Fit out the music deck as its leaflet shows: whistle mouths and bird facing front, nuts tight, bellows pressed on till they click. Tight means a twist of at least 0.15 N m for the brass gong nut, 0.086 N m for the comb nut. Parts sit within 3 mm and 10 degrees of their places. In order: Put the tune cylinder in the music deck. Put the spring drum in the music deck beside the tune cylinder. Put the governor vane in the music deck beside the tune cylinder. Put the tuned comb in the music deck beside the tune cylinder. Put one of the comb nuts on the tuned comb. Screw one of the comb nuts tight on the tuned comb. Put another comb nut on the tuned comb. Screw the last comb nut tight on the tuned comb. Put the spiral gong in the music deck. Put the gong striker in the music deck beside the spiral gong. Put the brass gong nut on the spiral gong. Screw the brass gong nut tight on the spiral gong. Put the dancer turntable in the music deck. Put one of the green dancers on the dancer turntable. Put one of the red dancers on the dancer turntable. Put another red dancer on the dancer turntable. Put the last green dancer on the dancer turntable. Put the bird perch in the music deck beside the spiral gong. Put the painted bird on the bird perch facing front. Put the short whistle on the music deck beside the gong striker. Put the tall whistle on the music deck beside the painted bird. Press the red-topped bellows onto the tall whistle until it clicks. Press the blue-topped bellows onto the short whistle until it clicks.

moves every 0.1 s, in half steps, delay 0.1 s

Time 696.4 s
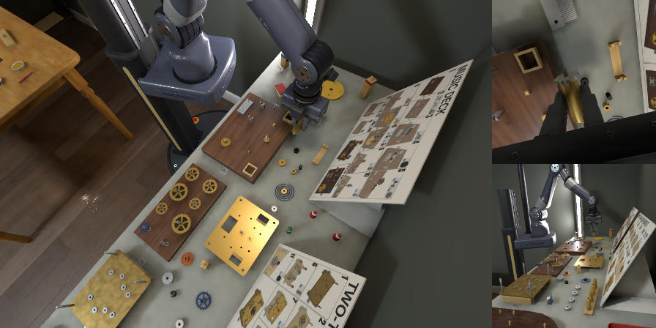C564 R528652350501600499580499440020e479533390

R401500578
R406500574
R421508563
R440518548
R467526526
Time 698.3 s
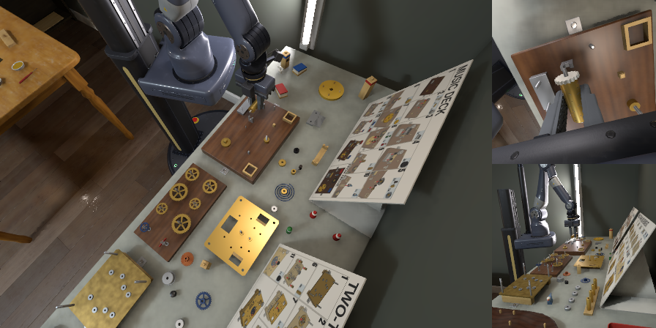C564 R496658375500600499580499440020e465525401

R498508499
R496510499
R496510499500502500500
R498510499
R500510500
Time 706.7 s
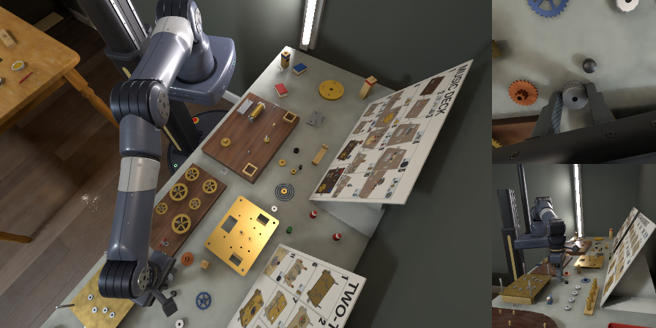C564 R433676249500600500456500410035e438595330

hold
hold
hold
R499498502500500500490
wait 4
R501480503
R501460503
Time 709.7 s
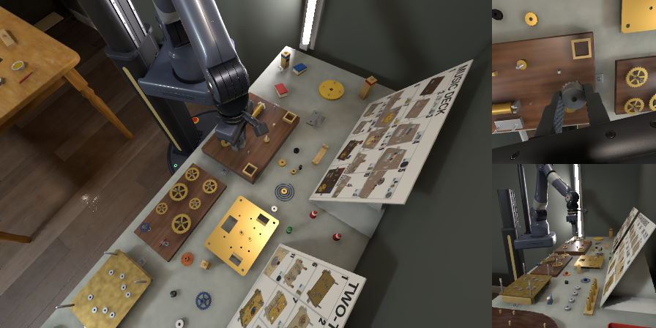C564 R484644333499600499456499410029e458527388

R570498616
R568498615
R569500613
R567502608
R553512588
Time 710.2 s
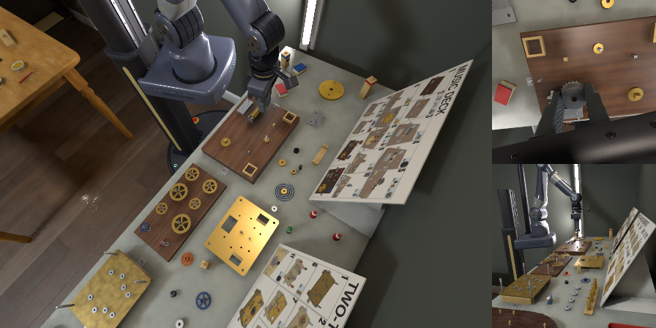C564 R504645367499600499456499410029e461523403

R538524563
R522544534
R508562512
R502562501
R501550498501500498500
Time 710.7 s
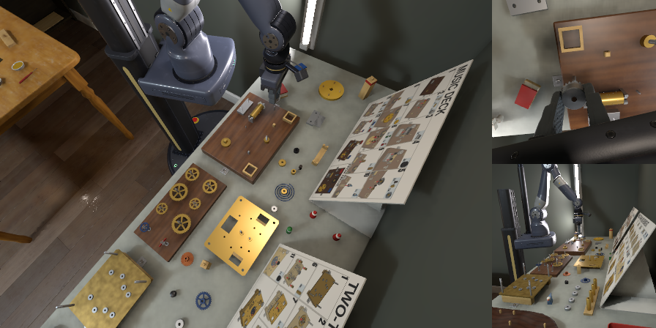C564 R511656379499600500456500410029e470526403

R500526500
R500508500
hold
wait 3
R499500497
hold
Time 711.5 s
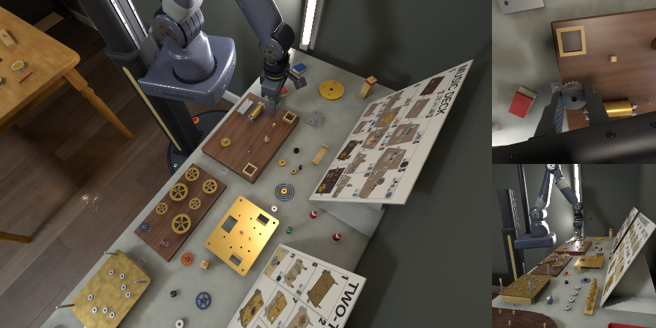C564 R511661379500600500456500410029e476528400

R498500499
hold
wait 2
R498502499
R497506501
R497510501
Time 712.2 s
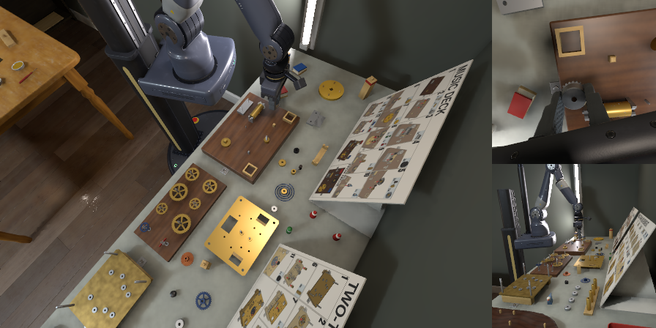C564 R511661379500600500456500410029e476529400

R500510500
R500508500
R500508500
R498510499499500502500
R498510499
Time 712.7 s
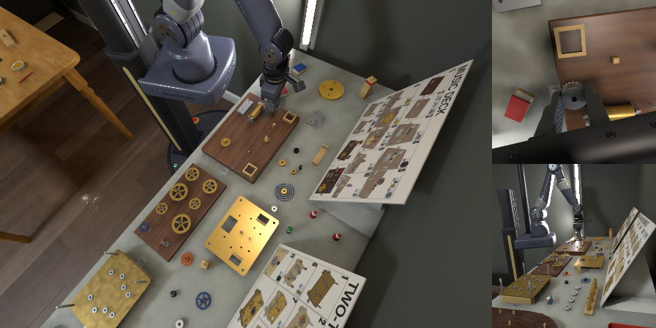C564 R511664379500600500456500410029e478530398

R500508500
R500508500
R500508500
R498510499
R497510501
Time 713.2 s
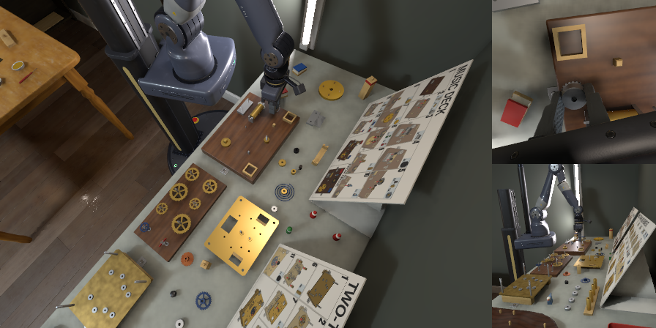C564 R511667379499600500456499410029e481531397

R498508499
R500504500
R498500499
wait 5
R500500500500500500515
R500500500500500500510
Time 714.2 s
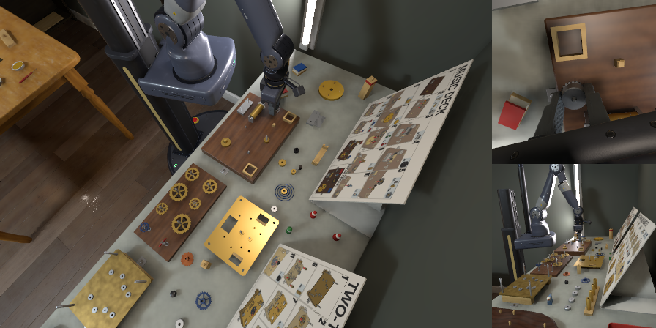C564 R511668379499600500456499410029e482532396

hold
hold
hold
hold
hold
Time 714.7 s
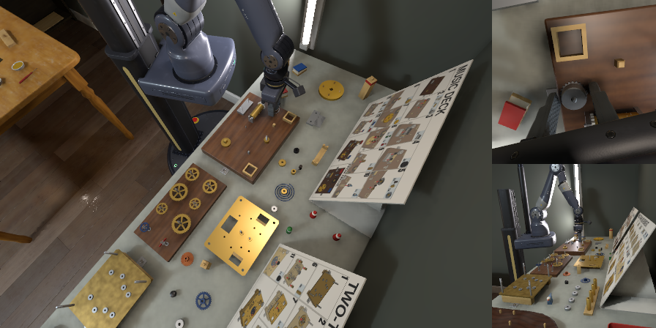C564 R511668379499600500456499410039e482532396

hold
R498482499500498500500
R499464504500496500500
R502450518501484498500
R507446539500468500505
R511456564500452500500
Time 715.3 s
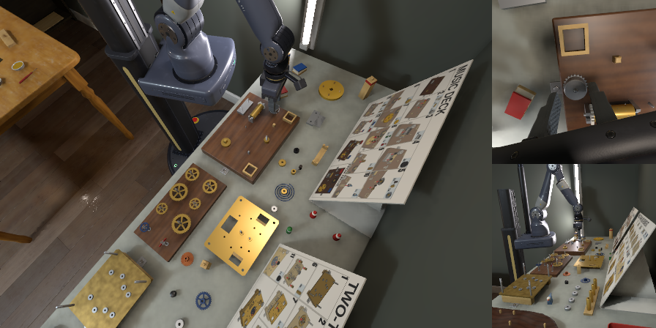C564 R511662380500600500461500408039e476529400

R516472583500438500500
R517488585500434500497
R516496585502432501500
R514498584502432501500
R514500584502432501500
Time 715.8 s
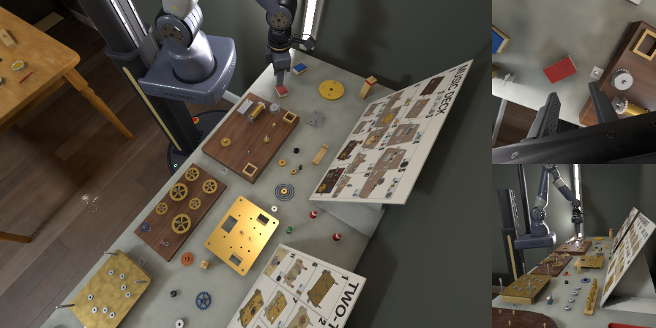C564 R515655401499600499515499401041e472525412

R517502587503434499500
R519504588503436499500
R516510578500446500500
R511520564500460500500
R506528536503474499500
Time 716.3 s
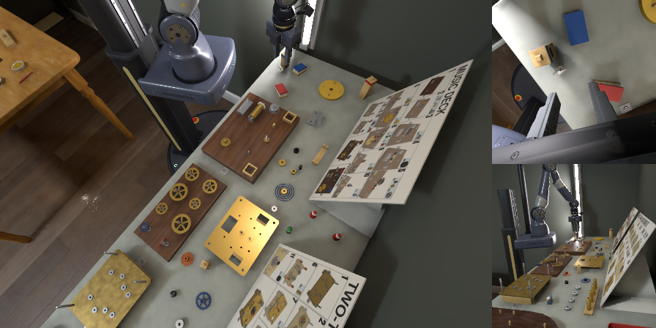C564 R520656423500600499568500427041e475526421

R501528513503486499500
R499518502
R500506500500498500500
hold
hold
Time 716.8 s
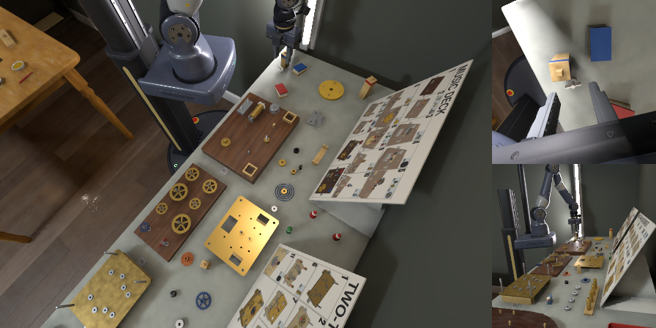C564 R521661428500600500577500436041e480528424

R497516497500504500500
R493532495500508500500
R492542497502508501500
R494544498502506501500
R496536499
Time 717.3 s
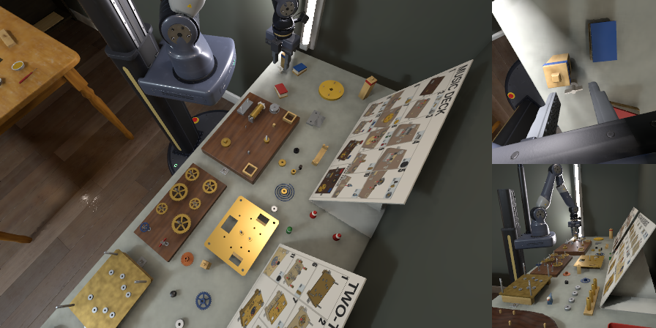C564 R520668428499600500574500433041e486531424

R498524499
R498510499
hold
hold
R500498500501500498479
hold
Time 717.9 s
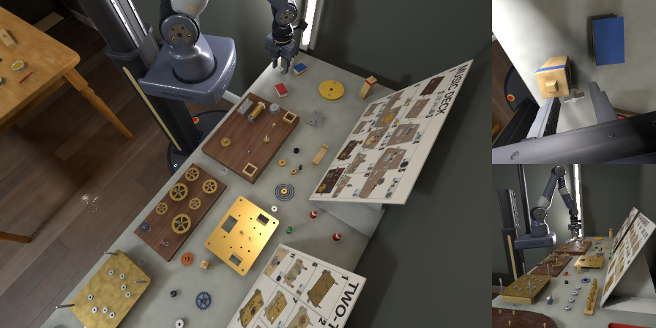C564 R519673428499600500574501432041e492534425

hold
R499500497
hold
hold
R498500499500500500492
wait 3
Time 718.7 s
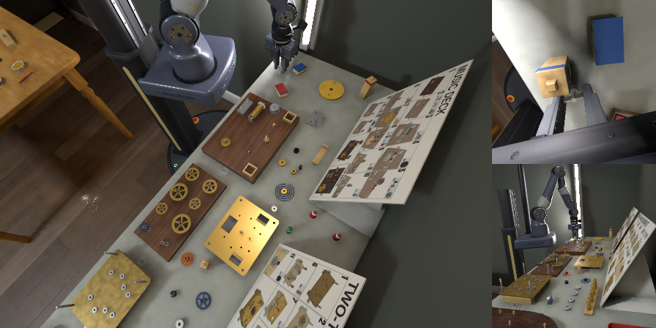C564 R519673428500600500574500432025e491534425

hold
R500482496
R502466488
R505472468
R507490453
R506510462
R503522482
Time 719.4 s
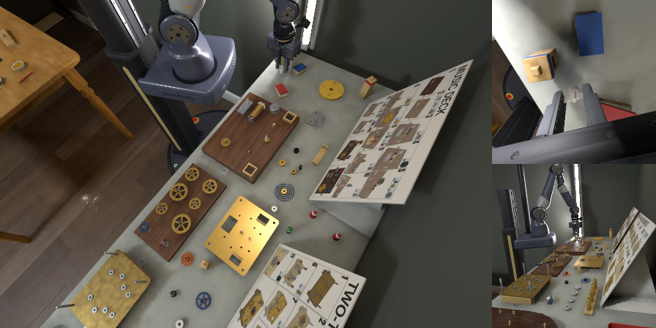C564 R521668422500600501574501432025e487532421

R500516494
hold
R498500499501500498500
hold
hold
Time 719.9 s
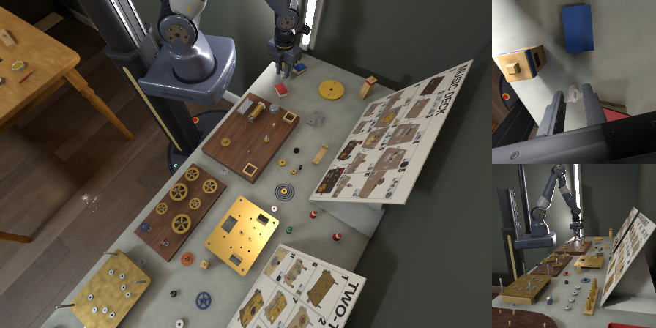C564 R521671420500600501574500432025e490533419

hold
R498502499
R498506499
R498510499
R500508500
R500504500
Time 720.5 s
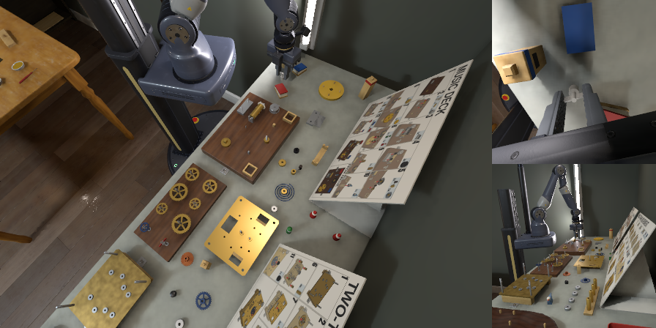C564 R521673420500600501574500432025e492534419

R498500499
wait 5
R500500500500500500514
R500500500502500501513
hold
R499500497500500500500
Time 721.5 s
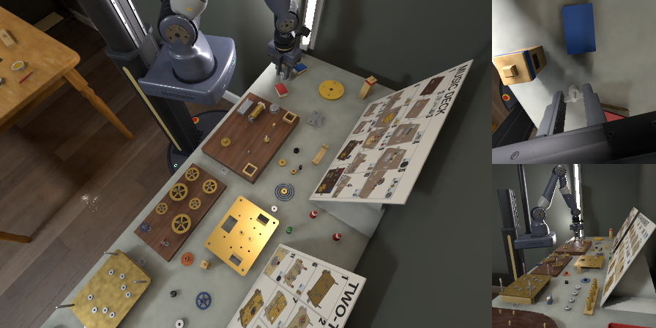C564 R521673420500600501574501432025e492535419

hold
hold
hold
R500498500
hold
hold
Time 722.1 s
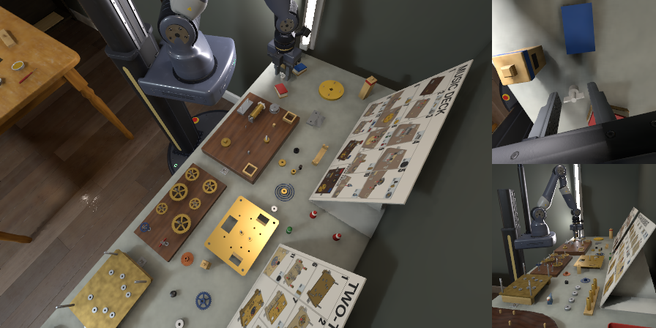C564 R521673420500600501574501432038e492535419

hold
R498482499
R498466499500506500491
R498466499500532500500
R498474499500558500500
R498480499500568500500
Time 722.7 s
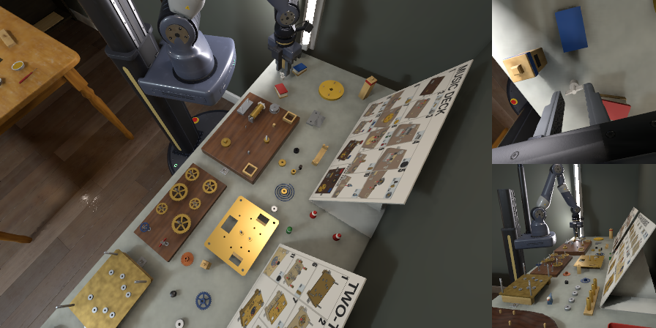C564 R521667420501600501562500421029e487531419

R498482499502570501500
R501484498502570501500
R499484497500572500500
R498484499500572500500
R498484499502570501500
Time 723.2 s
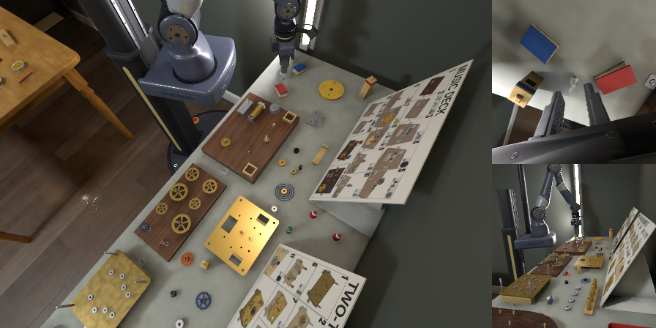C564 R521662420501600500500500400029e482529419

R500484500502570501500
R500486500500566500500
R498490499499550502500
R498498499499536502500
R499508497500532500500
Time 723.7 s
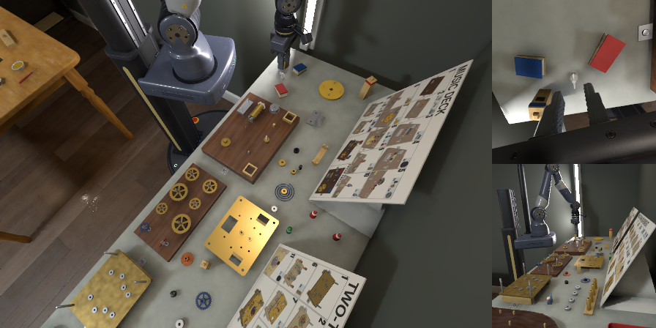C564 R521659420500600500446500416029e478527420

R498514499500530500500
R498510499500518500500
R500504500500506500500
hold
hold
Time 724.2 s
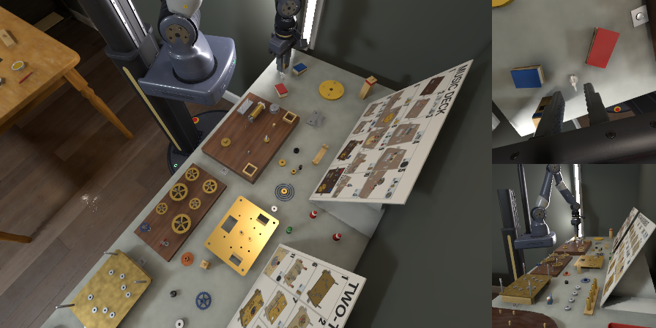C564 R521661420500600500432500427029e481528420

R498518499
R498540499
R498554499
R498556499
R497546501
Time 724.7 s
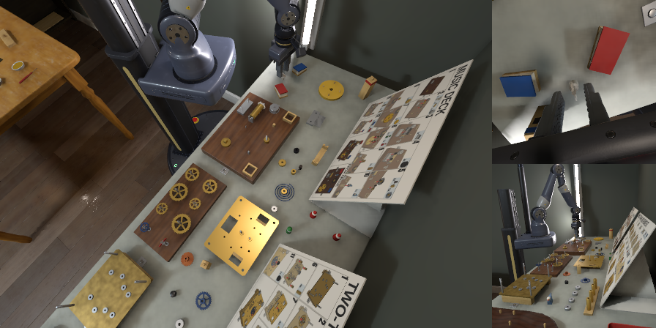C564 R521670420499600500432499427029e488532420

R500528500
R500512500
hold
R498500499
R498500499501500498479
hold
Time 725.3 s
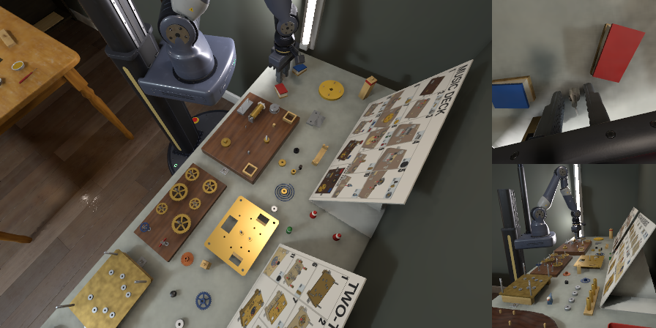C564 R521676420500600500432500427029e495537420

hold
hold
hold
hold
R499480497
R499460497500502500500
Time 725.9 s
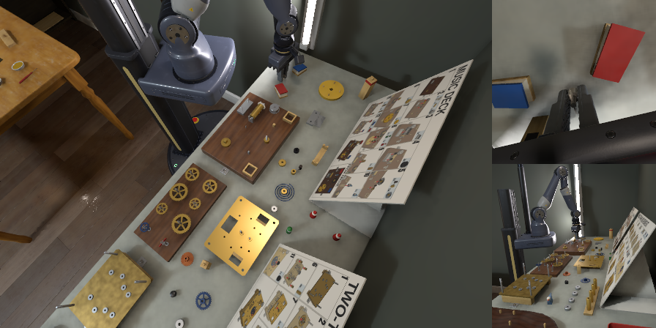C564 R521676420500600500432500427013e495537420

R495442496500510500500
R492430488499518502500
R480414467499532502500
R468410443500546500500
R453428421500558500500
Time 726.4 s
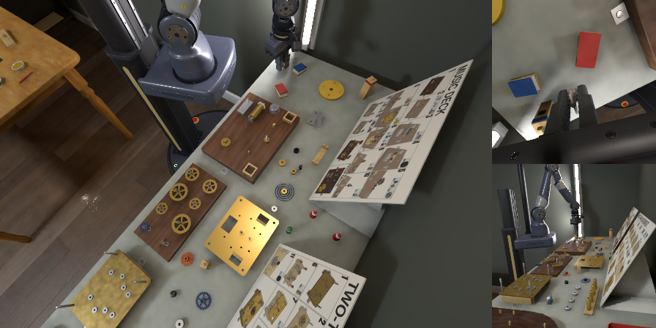C564 R518657415500600500419500441013e478527418

R442452404500566500500
R437472393499570502500
R435486393497570501500
R434496390497570501500
R434500390497570501500
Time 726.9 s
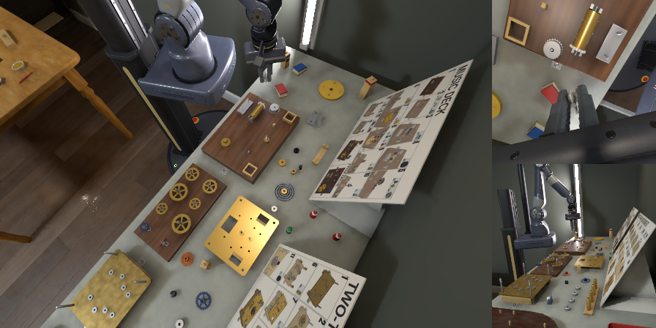C564 R502647389501600500400501499013e457521413

R437502393497564501500
R439506401497558501500
R452516422497544501500
R470530448497530501500
R484550473499524502500
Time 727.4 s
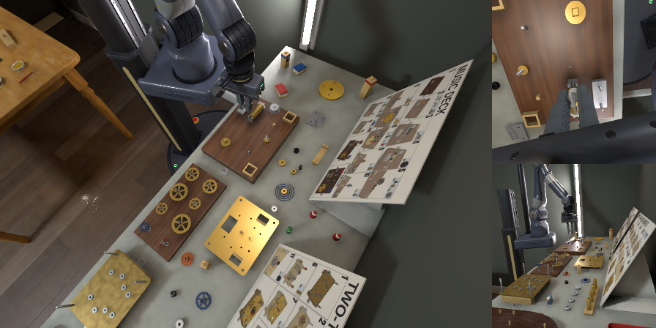C564 R487649365500600500413501548013e455522405

R495564490499522502500
R500560500498514499500
R499546502
R500524500
R500508500500500500500
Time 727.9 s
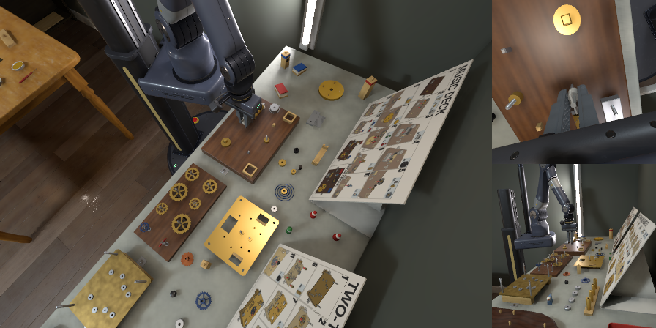C564 R486663363500600499420500559013e464527392

hold
hold
R500502500
R501506498502500501500
R503508499
R503508499
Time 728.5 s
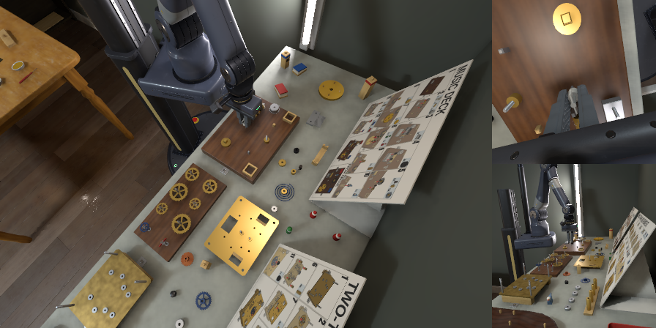C564 R486664363499600499420500559013e466528390

R501510498
R498510499
R500510500
R500510500
R500510500
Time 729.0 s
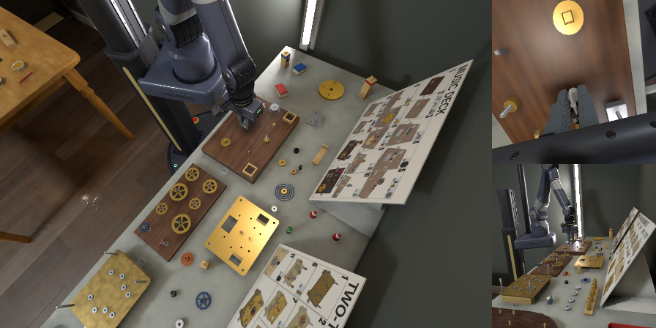C564 R487666362499600500420500559013e468530387

R500508500
R500506500
hold
hold
R497502501500500500515
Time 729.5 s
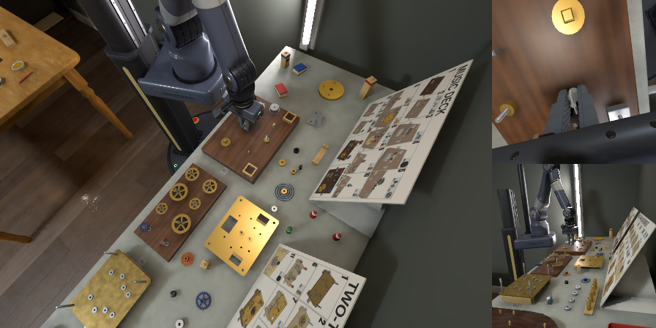C564 R487668362499600500420500559013e469531386

R497502501500500500510
R500500500
hold
hold
hold
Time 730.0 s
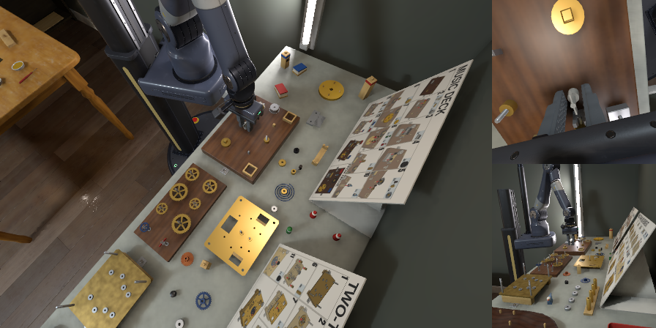C564 R487669363499600500420500559023e469531386

R498482499
R500462500
R506452502500496500500
R516452504500486500540
R546462508500468500540
R576476513500452500540
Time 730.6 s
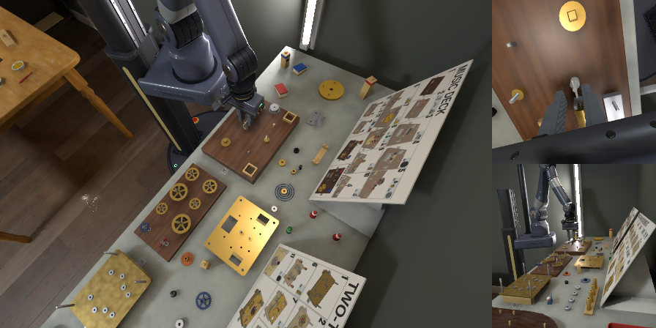C564 R488659363499600500417500556024e464526394

R592488517502438501540
R592496517502432501533
R588500516500428500500
R584500514501426498500
R584500516501426498500
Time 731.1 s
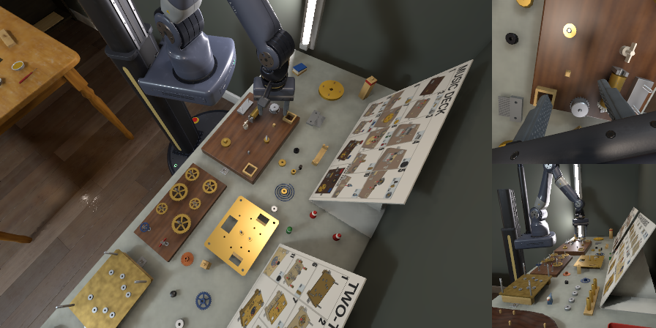C564 R511656367499600499400499502069e473528396

R582502515500428500500
R586504515500428500500
R588508516501430498500
R582522515501436498500
R568538512500446500500
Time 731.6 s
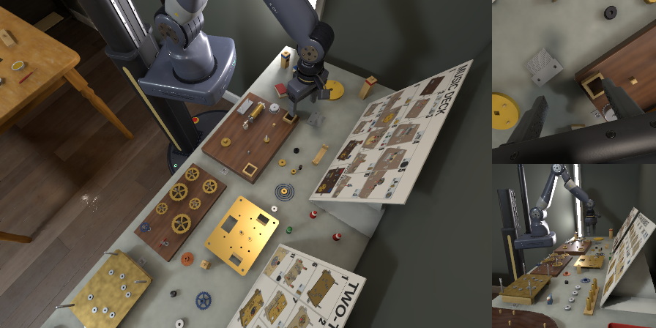C564 R535657371500600500422499437075e486534397

R542544507500462500500
R514538503501480498500
R500522500501492498500
hold
hold
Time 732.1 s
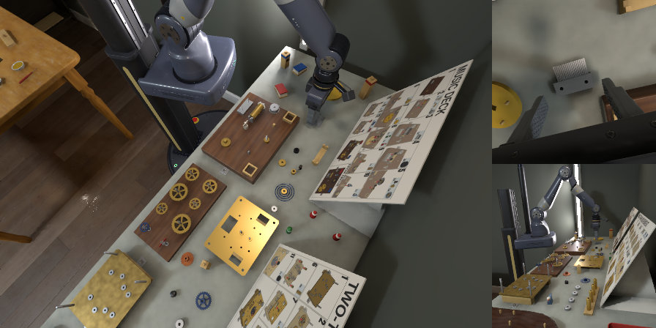C564 R545666372500600500444500417075e497542395

hold
hold
R497512501
R497526501
R497534503
R497534503
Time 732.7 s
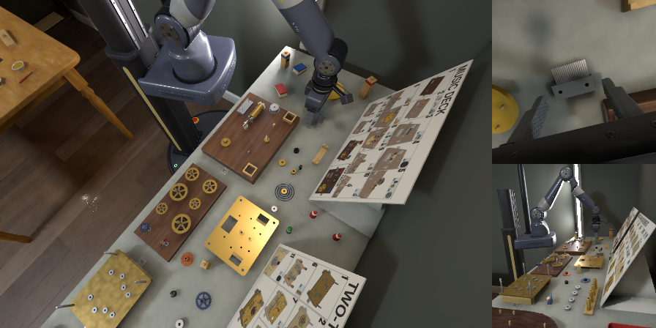C564 R544670372500600500445500417075e498544394

R497528501
R500518500
R500508500
R498502499
hold
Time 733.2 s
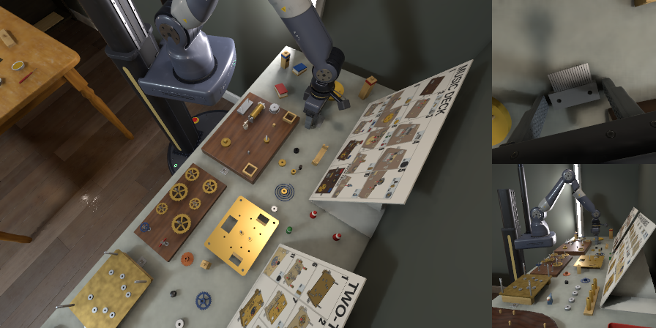C564 R544676373500600500445500417075e502547392

R498498499500502500476
hold
hold
hold
hold
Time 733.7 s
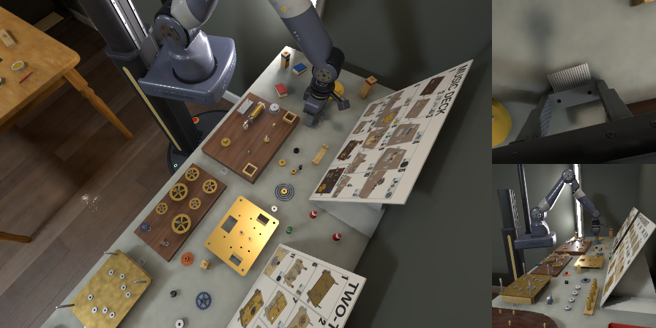C564 R544676373500600500444500417060e502547392

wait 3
R497482501
R496460500
R484434503
R471418504
R443416509500502500500
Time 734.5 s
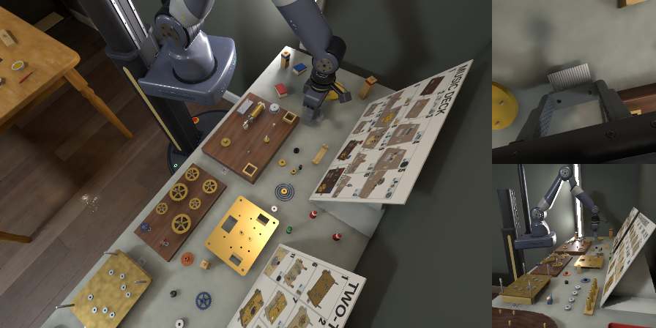C564 R543668373500600500444500417059e497542394

R417430512
R398452516502502501500
R389470518501504503500
R382486518501504503500
R380496518
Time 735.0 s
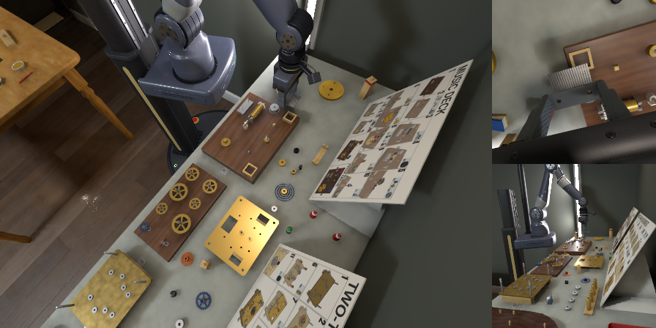C564 R518652377500600500442500419059e475528402

R382500518500502500500
R389502518499504502500
R410510513
R433518509
R464526506
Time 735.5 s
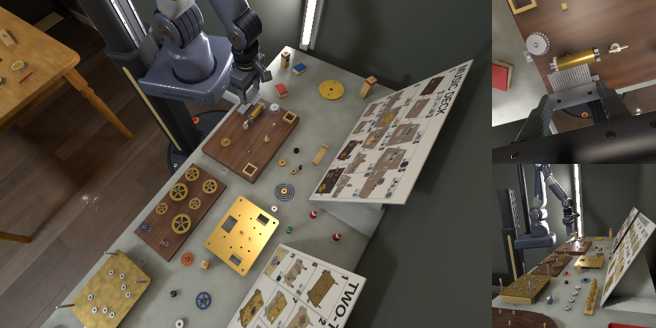C564 R490653382500600501440500420059e457522408

R487528501
R498518499
R501506498
hold
hold
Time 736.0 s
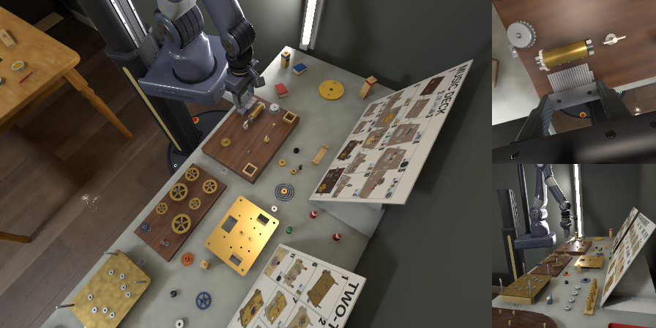C564 R486658382499600501440500420059e460523405

hold
R498502499
R496508499
R496510499
R498510499
R498510499
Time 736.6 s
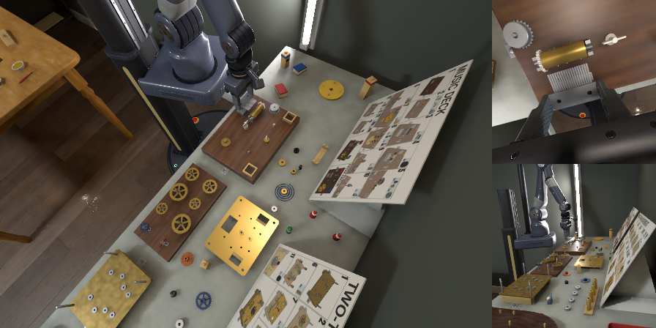C564 R486659382499600501440500420059e461523404

R498508499
R500508500
R500510500
R500510500
R500508500
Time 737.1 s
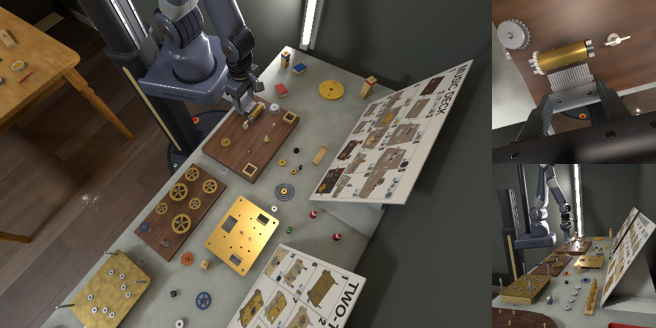C564 R486663382499600501440500420059e464525401

R500508500
R498510499
R498510499
R500508500
R500504500
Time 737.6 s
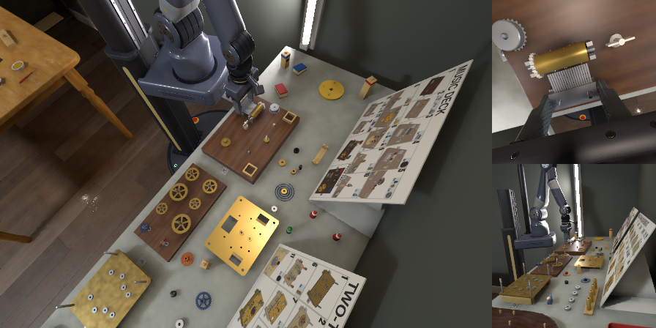C564 R486665382499600501440500420059e467526398

hold
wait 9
R500500500500500500514
R500500500500500500510
hold
hold
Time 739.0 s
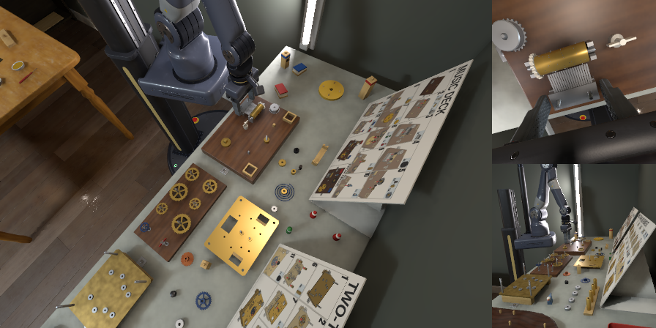C564 R486666382499600501440500420069e468526398

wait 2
R501480498
R504458495500500500463
R521444478
R545444455
R567458433
